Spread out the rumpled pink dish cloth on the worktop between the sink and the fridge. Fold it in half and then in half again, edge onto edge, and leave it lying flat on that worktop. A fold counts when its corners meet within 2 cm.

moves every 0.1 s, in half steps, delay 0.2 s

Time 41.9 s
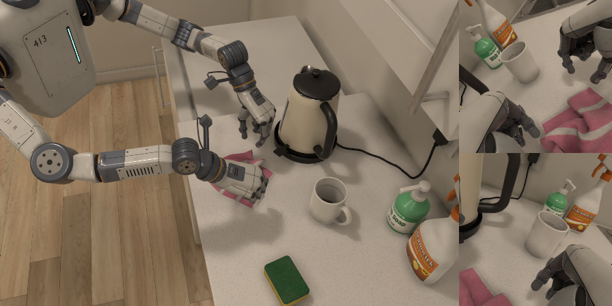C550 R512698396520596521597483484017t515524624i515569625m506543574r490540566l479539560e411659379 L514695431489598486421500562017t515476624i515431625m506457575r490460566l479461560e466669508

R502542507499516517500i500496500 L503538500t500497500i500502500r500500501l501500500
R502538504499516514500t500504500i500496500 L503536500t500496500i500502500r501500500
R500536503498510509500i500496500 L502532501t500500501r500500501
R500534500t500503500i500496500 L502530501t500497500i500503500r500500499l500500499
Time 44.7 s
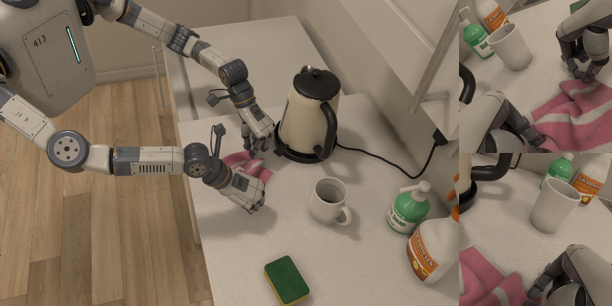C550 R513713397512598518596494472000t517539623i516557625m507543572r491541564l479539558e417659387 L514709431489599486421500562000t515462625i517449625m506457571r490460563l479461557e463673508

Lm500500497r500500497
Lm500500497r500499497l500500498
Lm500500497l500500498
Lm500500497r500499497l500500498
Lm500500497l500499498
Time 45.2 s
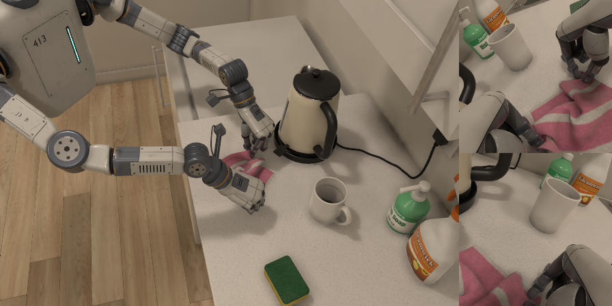C550 R513713397512598518596494472000t517539623i516557625m507543573r491541565l479539558e417659387 L514709431489599486421500562000t515462625i517449625m506456567r490460559l479460554e463673508

Lr500499498
Lm500499498
Lr500499499l500499499
Lm500499499r500499499
hold
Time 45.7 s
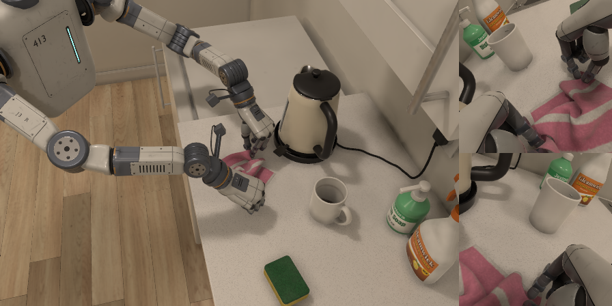C550 R513713397512598518596494472000t517539623i516557625m507543573r491541565l479539558e417659387 L514709431489599486421500562000t515462625i517449625m506455563r490458556l478458551e463673508

Lr500499499
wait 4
L503502500
hold
hold
L501502498
hold
R493516500 L501502508499504502500
R486514502500502503500 L498502529499508502500
R480514503 L497502543499508502500
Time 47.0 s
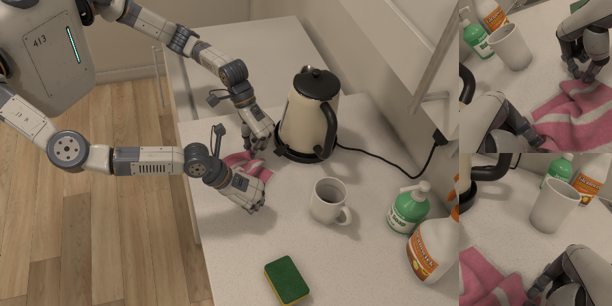C550 R513713397512598518596494472000t517539623i516557625m507543573r491541565l479539558e416659387 L514709432489598486422500563000t515462625i517449625m506455563r490457556l478458551e463673508

R478514503501500506500 L496504548499510502500
R478512503 L498504546499510502500
R479512504499502504500i500499500 L499504544498510503500
R477512507 L497504543498510503500
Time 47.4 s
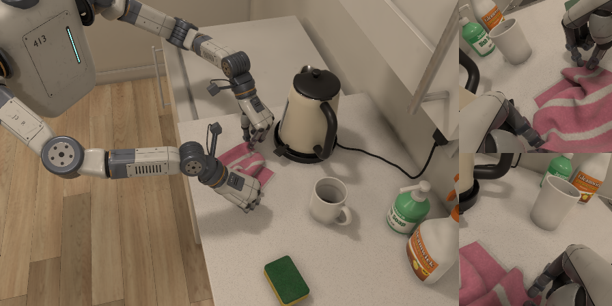C550 R509712398511598519596495472000t516539623i516558626m507543573r491541565l479539558e414660383 L513709441487598486427500568000t515462625i517449625m506455563r490457556l478458551e461672518

R471510515502502504500 L496504542499510502500
R463510522502502504500t499497501 L495504536499508502500
R457510527501504506500 L496504532499506502500
R453510532 L497504530500506503500
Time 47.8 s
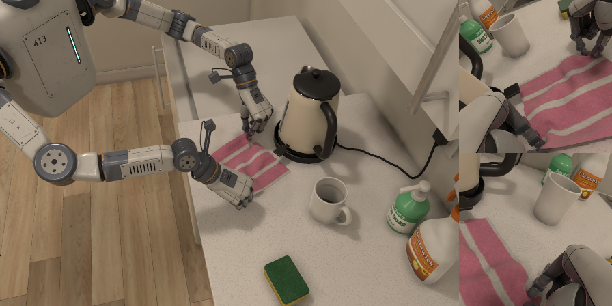C550 R504712401510598519595496470000t516538623i516558626m507543573r491541565l479539558e410662380 L512710450485598485431500573000t515462625i517449625m506455563r490457556l478458551e459670525

R450512535 L498504529500506503500
R449512537502504504500 L497504528499506502500
R448512538 L495506526499506502500
R448512538501502506500e477522497 L497504528499506502500
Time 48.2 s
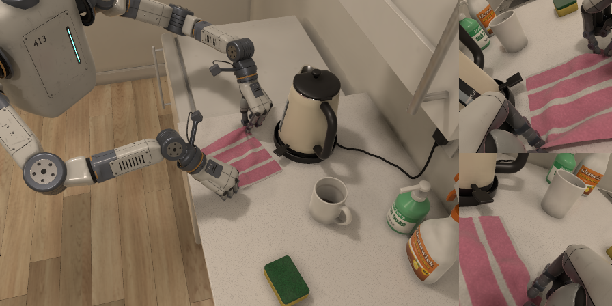C550 R494712408510598519594497467000t515538623i516558626m507543573r491541565l479539558e404665376 L512710457483598486435500576000t515462625i517449625m506455563r490457556l478458551e457668530

R448512538501504506500 L498504529499506502500
R448512538501504506500 L497504528499506502500
R449512537 L497506528499506502500
R458512528499502504500 L499504522499504502500
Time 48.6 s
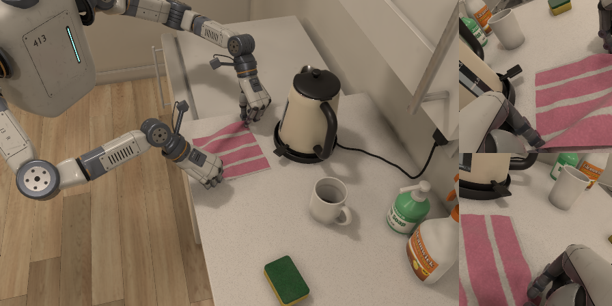C550 R484712416509598519594498465000t515537624i516558626m507543573r491541565l479539558e400669375 L511711463482597485438500579000t514462625i517449625m506455563r490457556l478458551e456666533

R476512515
L500500503
hold
hold
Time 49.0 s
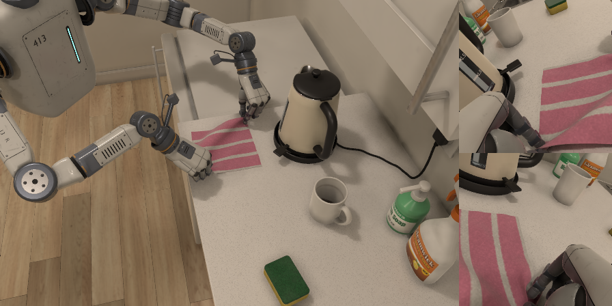C550 R480712420509598519593498464000t515537624i516558626m507543573r491541565l479539558e398670375 L510712466481597485440500580000t514462625i517449625m506455563r490457556l478458551e455666535

hold
Li502510496
Lt501496498i500501499m500500502r500501502l500501501
Lt500513500i498480502m500500506r500502506l501503503
Lt500524499i498471501m500503509r500503507l501503508
Lt500524499i498470500m500501508r500501508
Li499481498m500500502l500500505
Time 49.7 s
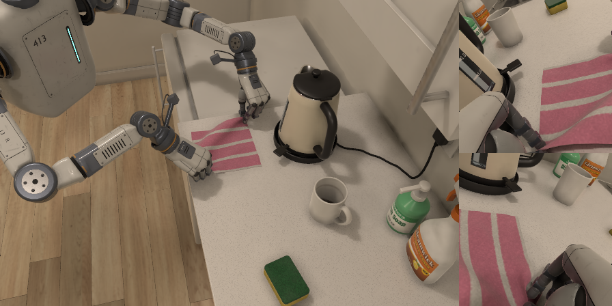C550 R480712420509598519593498464000t515537624i516558626m507543573r491541565l479539558e398670375 L510712466481597485440500580003t515467625i516444627m506456567r490459559l478460553e455666535

Lt501506499i500492498m500500502r500500502
Lm500500502r500500501l500500501
Lm500500503
hold
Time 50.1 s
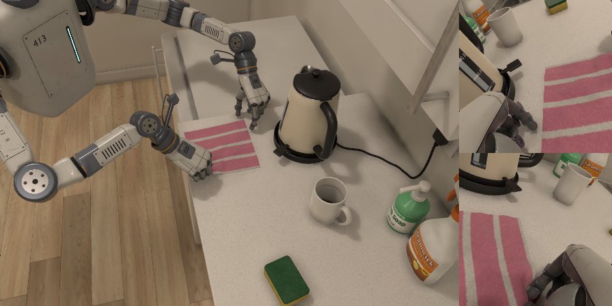C550 R480712420509598519593498464000t515537624i516557626m507543573r491541565l479539558e398670375 L510712466481597485440500580035t515488624i515419626m506457572r490460565l478461559e455666535

hold
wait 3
R494510501 L500500503
R494498501t499492501i499506500m500500501 L504496518
R496484502t500483502i499516501r499500501l500500501 L507490530
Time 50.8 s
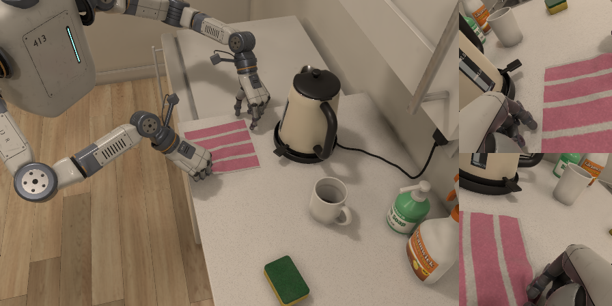C550 R479712420509598519593499464000t515537624i516558626m507543573r491541565l479539558e398670375 L510711466481597485440500580036t515488624i515419625m506457574r490460566l478461559e455666535

R500472500t500477501i499522500 L504480528502492501500
R501466498t500482500i499518500m500500501r500500501 L498468519502482501500
R503470500502498501500 L492460507500474500500
R509474502502496501500 L488456496500468500500
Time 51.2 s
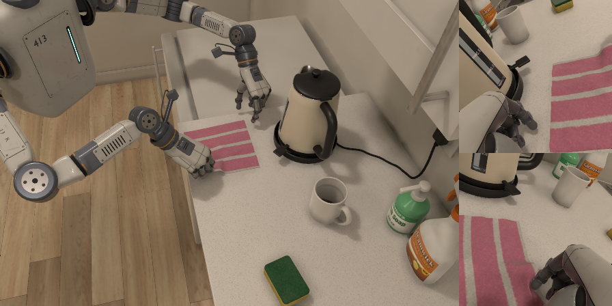C550 R479707420508598519593500464029t515516625i515577626m507543574r490540566l479539559e400668374 L511707471481597485435500576036t515488624i515419625m506457574r490460566l478461559e453662540

R515480504500490500500 L483466492500466500500
R519486502501484498500 L480476490499466502500
R522490501501482498500 L474490488499468502500
R523492503502482501500 L473498487497468500500
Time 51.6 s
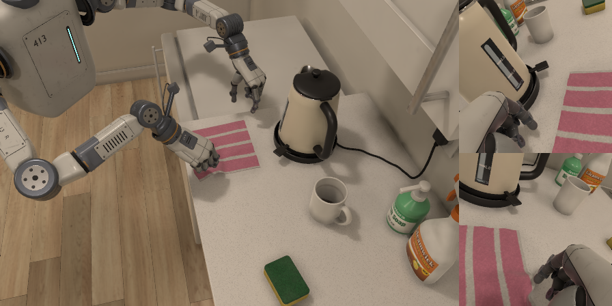C550 R482703420506598520596500471034t515513625i515581626m507543574r490540566l479539559e402665374 L508699470486597480418500557036t515488624i515419625m506457574r490460566l478461559e451656545

R525492504502480501500 L473500487497466500500
R525492504501480498500 L473498487499466502500
R525492504501482498500 L471498485499466502500
R526492502501482498500 L473500487497466500500
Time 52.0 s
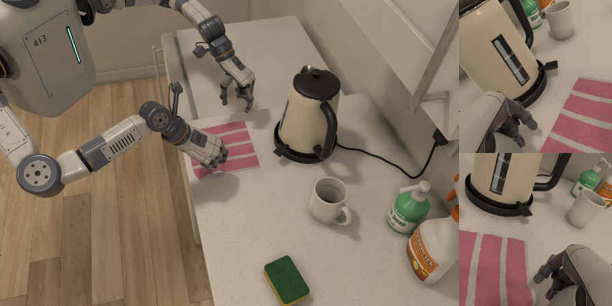C550 R487701421503598522599501485034t515513625i515581626m507543574r490540566l479539559e405662374 L502699467492597477407500536036t515488624i515419625m506457574r490460566l478461559e449657547

R526492502501482498500 L473500487497466500500
R525492504503482500500 L473500487499468502500e503532477
R525494504503480500500 L473498487499468502500
R525492504501480498500 L473498487499466502500
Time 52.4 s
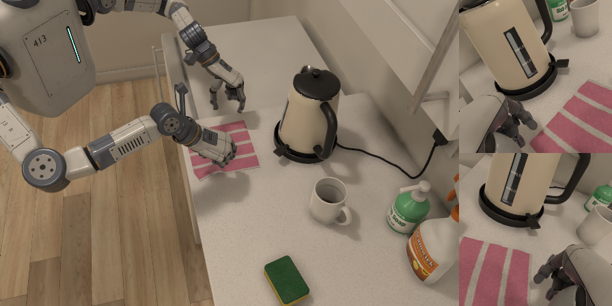C550 R492699422500597523600501499034t515513625i515581626m507543574r490540566l479539559e408659376 L496699464498596474401501511036t515488624i515418625m506457574r490460566l478461559e448664543

R523492503501482498500 L473500487499466502500
R523492503501484498500 L475500486499470502500
R514496501500490500500 L484500491499482502500
L495500496500494500500
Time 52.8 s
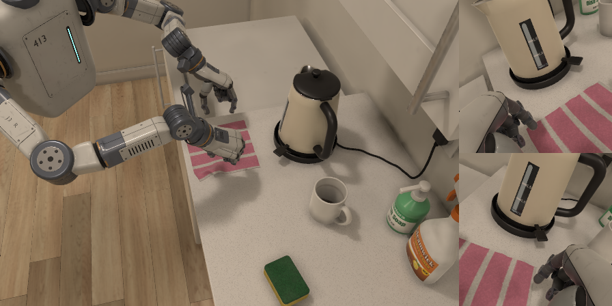C550 R497698423497597524599500514034t515513625i515581626m507543574r490540566l479539559e413656379 L490698461504596473401500486036t515488624i515418625m506457574r490460566l478461559e449673535

L500500500
R500500500
hold
hold
L499500502
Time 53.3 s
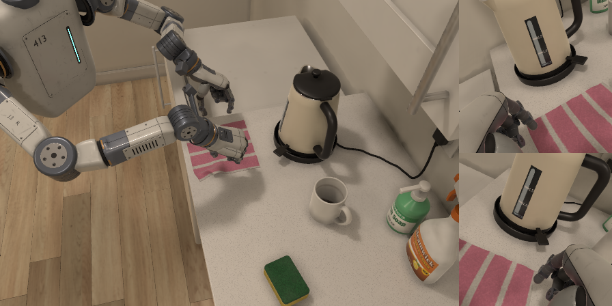C550 R498698423496597524599500515034t515513625i515581626m507543574r490540566l479539559e413656380 L490698461505596473401500483036t515488624i515418625m506457574r490460566l478461559e449674533

hold
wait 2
R483516492494492498500t500496500i500504500
R469532484488484499500
R465540480487482497500e475522483
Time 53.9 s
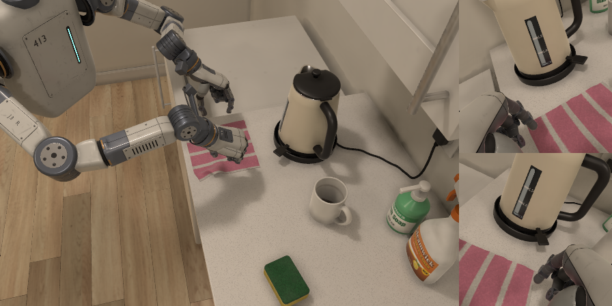C550 R498698423496597523599500516034t515512625i515581626m507543574r490540566l479539559e412657379 L489698461505596473401500483036t515488624i515418625m506457574r490460566l478461559e449674533

R469538484488482496500
R482538491
R494536495497496500500
R498536499
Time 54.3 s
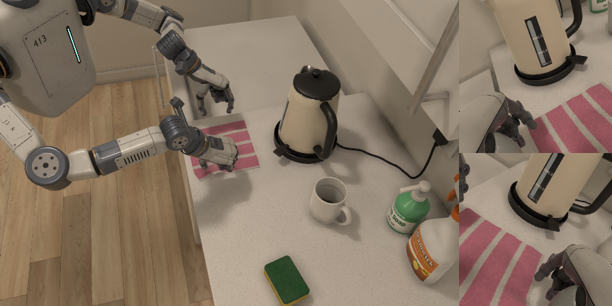C550 R491706419497599514596499528040t515509625i515585626m507543574r490540566l479539559e407661376 L489698461505596473401500483036t515488624i515418625m506457574r490460566l478461559e449674533

R499532502
R499522502
Rt501497500i501504500
R497512498
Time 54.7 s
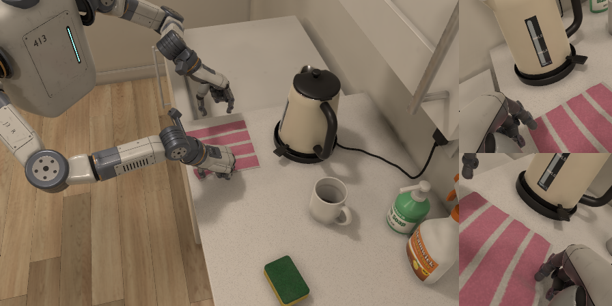C550 R491712419497599514596499529041t514508624i515585626m507543574r490540566l479539559e407663377 L489698461505596473401500483036t515488624i515418625m506457574r490460566l478461559e449674533

R492512497t501494500i501508500
R490512497t501494500i500507499
R490512497t500491500i500508499
R491512496t500492499i500506499
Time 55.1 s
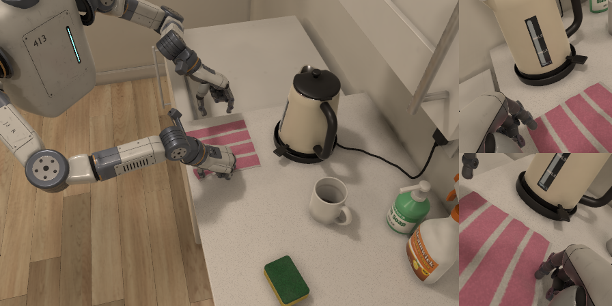C550 R490712418496599513596500529046t515505624i516590626m507543574r490540566l479539559e407663377 L489698461505596473401500483036t515488624i515418625m506457574r490460566l478461559e449674533

R491512496t500490499i500507499
R491510496t499492499i500506500
R491510496t499493499
R492510497t498495499
